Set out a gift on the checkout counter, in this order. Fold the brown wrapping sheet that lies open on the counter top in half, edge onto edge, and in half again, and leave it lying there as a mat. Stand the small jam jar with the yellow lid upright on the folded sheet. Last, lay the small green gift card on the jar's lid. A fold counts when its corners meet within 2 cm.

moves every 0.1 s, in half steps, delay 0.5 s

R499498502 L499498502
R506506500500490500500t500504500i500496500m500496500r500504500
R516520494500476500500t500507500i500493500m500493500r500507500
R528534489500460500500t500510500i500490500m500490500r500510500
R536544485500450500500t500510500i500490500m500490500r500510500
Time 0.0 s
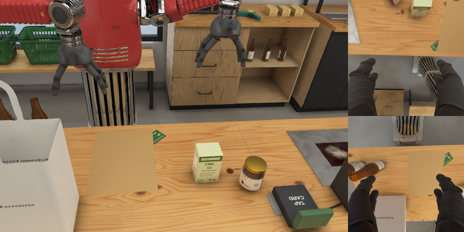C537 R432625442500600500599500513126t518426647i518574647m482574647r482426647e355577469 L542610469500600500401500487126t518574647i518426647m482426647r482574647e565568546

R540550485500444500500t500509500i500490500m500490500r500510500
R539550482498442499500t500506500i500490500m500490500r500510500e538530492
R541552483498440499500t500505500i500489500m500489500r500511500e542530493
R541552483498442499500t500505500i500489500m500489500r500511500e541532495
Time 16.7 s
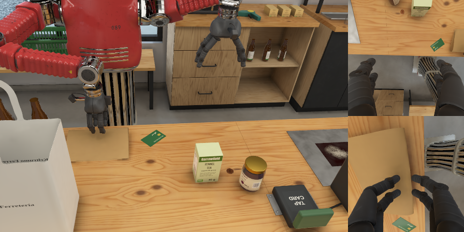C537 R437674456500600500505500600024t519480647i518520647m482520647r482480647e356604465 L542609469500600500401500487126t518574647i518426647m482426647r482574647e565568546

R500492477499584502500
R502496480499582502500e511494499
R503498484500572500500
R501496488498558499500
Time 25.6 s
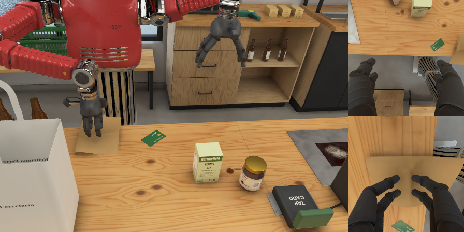C537 R434677453500600500487500599024t519479647i518520646m482520646r482480647e354603466 L542610469500600500401500487126t518574647i518426647m482426647r482574647e565568546

R491504558
R492504556498496501500t500501500
R495506538489498501500r500501500
R496508522480500498500i500501501e498492499
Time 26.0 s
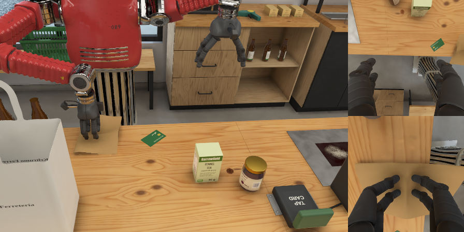C537 R430683457500600500490500599024t519479647i518520646m482520646r482480647e350606466 L542610469500600500401500487126t518574647i518426647m482426647r482574647e565568546

R497510512470500495500t499501500r500501500
R497510512464500496500
R497510512463500498500
R500512508461500497500
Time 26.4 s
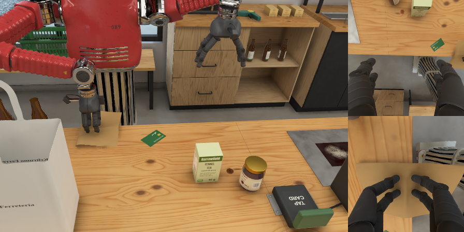C537 R429683467501600496488505599024t519480647i518520646m482520646r482480647e349606467 L542610469500600500401500487126t518574647i518426647m482426647r482574647e565568546

R498512506461500497500
R498510508462500495500
R498510506464500496500
R499510504463500498500
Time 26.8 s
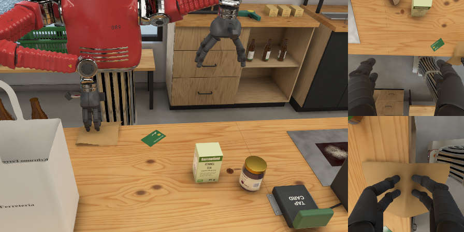C537 R429684468504596471488529595024t518480647i518521647m482520646r482479647e350605466 L542609469500600500401500487126t518574647i518426647m482426647r482574647e565568546

R499510504466500496500t501500500m500500501r500502500
R501508502470500495500
R499504502482500497500
R500502500492500500500t500501499
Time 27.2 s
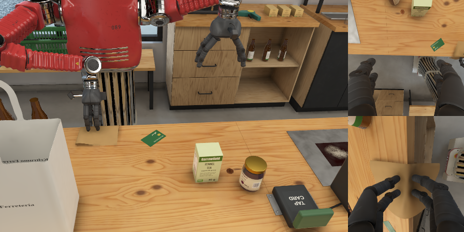C537 R429686468507584446490554583024t518480647i518520647m482520646r482479647e355608466 L542609469500600500401500487126t518574647i518426647m482426647r482574647e565568546

hold
Ri500499499
hold
Rt500501500i500497499m500497499r500503499
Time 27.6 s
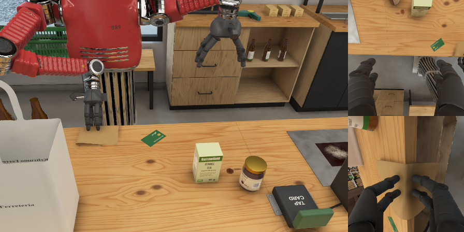C537 R429687469509571430491570571025t519480647i518520647m482520647r482480647e362613466 L542609469500600500401500487126t518574647i518426647m482426647r482574647e565568546

R500498500t500504501i500495500m500494500r500506500
hold
R499498502t500505500i500495500m500494500
R499498502t500501499i500494500m500497499r500508499
Rt500501499i500493500r500508499
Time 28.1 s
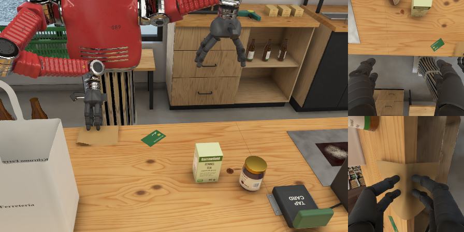C537 R429687469509570430491571570024t518480646i518520646m482520647r482480647e362613466 L542609469500600500401500487126t518574647i518426647m482426647r482574647e565568546

R500498500i500493499r500504498
R500496500t500502499i500496498m500496498r500505498
R500496500t500507498i500488495m500489496r500513495
R499496502t500507498i500487495m500488496r500514495
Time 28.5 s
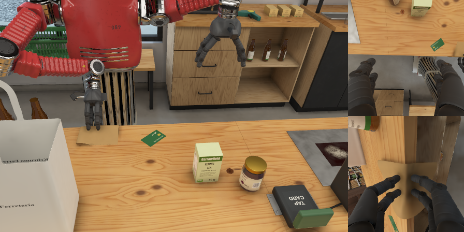C537 R429687469509570430491571570021t518481647i518518648m482518648r482481648e362613466 L542610469500600500401500487126t518574647i518426647m482426647r482574647e565568546

R499496502t500507498i500487495m500489496r500514495
Rt500506498i500488495m500490496r500513495
R498498499t500506498i500488495m500490496r500514495
R498498499i500488495m500490496r500514494
R499498498t500506497i500488495m500490496r500515494
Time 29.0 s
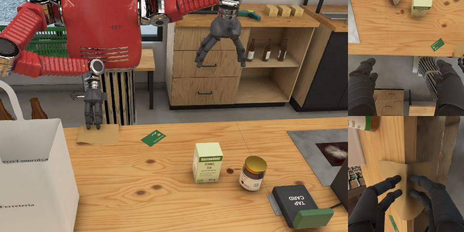C537 R429686470509571430491571570012t518485646i518513646m482513646r482485646e363613466 L542609469500600500401500487126t518574647i518426647m482426647r482574647e565568546

R499498498t500506498i500487495m500489496r500516494
R501498498t500507497i500486494m500488495r500516493
R500498500t500508497i500485493m500486494r500517492
Ri500485493r500517492
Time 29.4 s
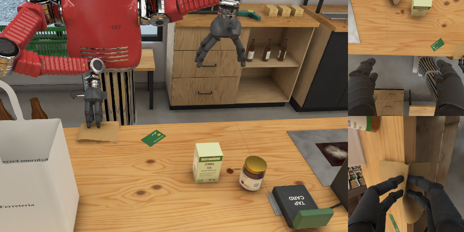C537 R429686470509570430491571570003t518490644i518508644m482508644r482489645e363613465 L542609469500600500401500487126t518574647i518426647m482426647r482574647e565568546

R498498499i500485493
Rt500509496
R500498500
R500498500r500517492
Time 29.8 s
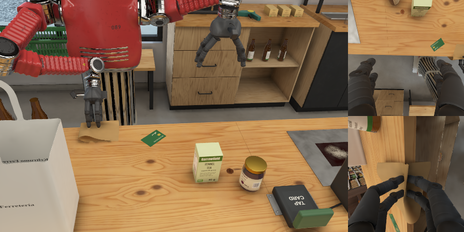C537 R429685470509570430491571570001t518490644i518507644m482507644r482491645e363613465 L542609469500600500401500487126t518574647i518426647m482426647r482574647e565568546

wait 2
R504470499
R509442498
R512416495m500485493
R511404491
R508400481
R506406473498500499500
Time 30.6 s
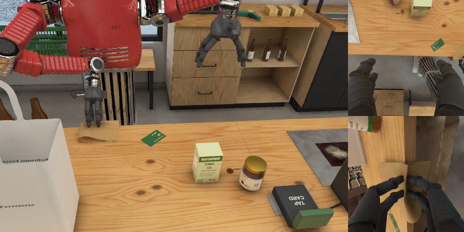C537 R429683471509571430491571570000t518490644i518506644m482507644r482492645e363612465 L542610469500600500401500487126t518574647i518426647m482426647r482574647e565568546

R505430454494500500500
R509456434490500499500
R511482414486500498500
R512502410484500497500
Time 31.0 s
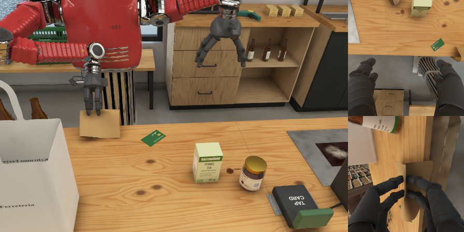C537 R431664468509571430491571570000t518490644i518506644m482507644r482492645e361600465 L542610469500600500401500487126t518574647i518426647m482426647r482574647e565568546

R507520425484500497500
R506536452486500498500
R502556494490500499500e516534494
R497570524
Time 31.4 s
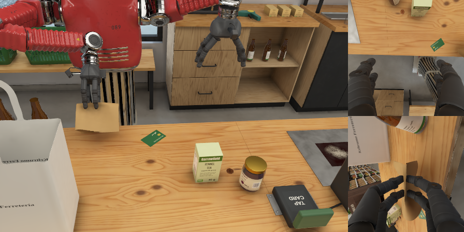C537 R433654455509566425492575565000t518490644i518506644m482507644r482492645e355593466 L542610469500600500401500487126t518574647i518426647m482426647r482574647e565568546

R495570538500500500500
R495566538504500499500
R495552530506500500500
R497538524506500502500
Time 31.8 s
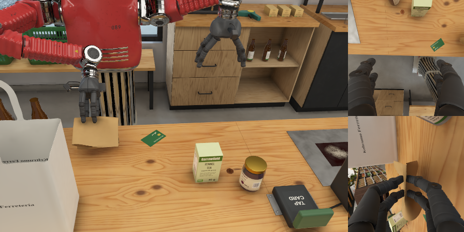C537 R434662444510559420493581558000t518490644i518506644m482507644r482492645e356598465 L542610469500600500401500487126t518574647i518426647m482426647r482574647e565568546

R498518514504500501500
hold
hold
hold
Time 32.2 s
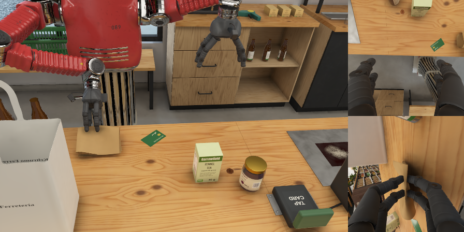C537 R433676451510560421493580560000t518490644i518506644m482507644r482492645e359607465 L542610469500600500401500487126t518574647i518426647m482426647r482574647e565568546

hold
R500502500512500501500t500507497i500488494m500488495r500515493
R501508498524500503500t500501500i500498499m500497499r500504498
R501506498532500503500t500493502i500510502m500508502r500493501
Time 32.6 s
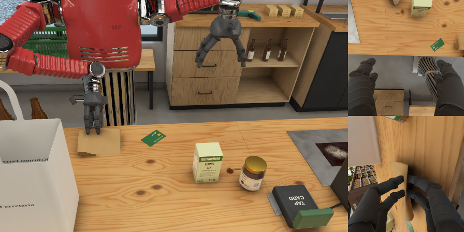C537 R433678452510562422492579561000t518490644i518506644m482507644r482492645e360609465 L542609469500600500401500487126t518574647i518426647m482426647r482574647e565568546

R500502500540500506500t500490502i500514502m500512502r500488501
R499498502544500507500t500489502i500515502m500514502r500487502
R500498500546500505500t500495501i500508501m500508501r500492501
R500498500546500505500i500503500
R500500500548500506500m500501500r500500501
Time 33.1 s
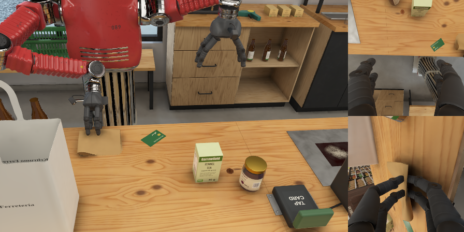C537 R433680452509568427492573567000t518490645i518506644m482507644r482492645e358608465 L542610469500600500401500487126t518574647i518426647m482426647r482574647e565568546

R501500498546500505500r500501500
R501502496543500504500m500499500r500501500
R499504496538500505500
R499504496532500503500
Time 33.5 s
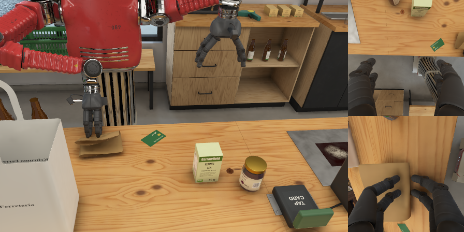C537 R433681453505589455489545588025t518479647i518520646m482520646r482480646e352604466 L542610469500600500401500487126t518574647i518426647m482426647r482574647e565568546

R501504498522500502500
R499506502510500501500i500499500
hold
hold
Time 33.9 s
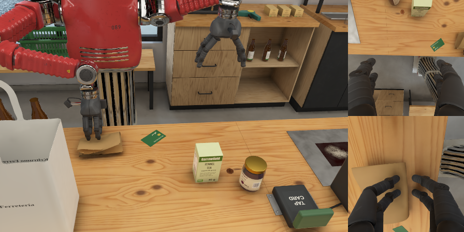C537 R433682453502599486488514598025t518480647i518521646m482520646r482480647e353605466 L542610469500600500401500487126t518574647i518426647m482426647r482574647e565568546

hold
R498488508t500501499e498488499
R500470515502504501500e498478499
R506442516500520500500
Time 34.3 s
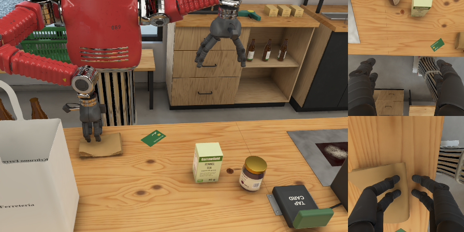C537 R433683452501600499488501599024t518480647i518520646m482520646r482480646e353606466 L542609469500600500401500487126t518574647i518426647m482426647r482574647e565568546

R512424516500540500500
R519430512500560500500t500499500
R529444507500574500500t500499501
R533466501500582500500e534478497
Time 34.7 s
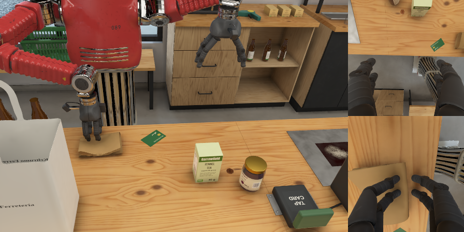C537 R433680454500600500489500599023t518480646i518520646m482520646r482480647e353604466 L542610469500600500401500487126t518574647i518426647m482426647r482574647e565568546

R535478500502586501500e536482498
R535484500500588500500e538486499
R535484500500590500500
R534488499500588500500
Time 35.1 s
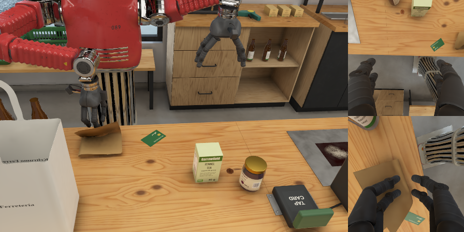C537 R437667456500600500528500596024t518480646i518520646m482520646r482480647e356598465 L542609469500600500401500487126t518574647i518426647m482426647r482574647e565568546

R532494497500582500500
R523514492500560500500
R516538488500536500500e519518499
R508556486500516500500e517526499
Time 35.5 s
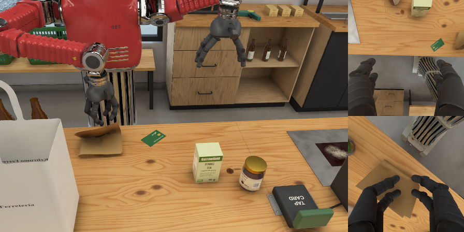C537 R444663456500600500580500561024t518480647i518520646m482520646r482480647e363595465 L542609469500600500401500487126t518574647i518426647m482426647r482574647e565568546

R505562485e511532499
R501558488
R500550494
R501540498
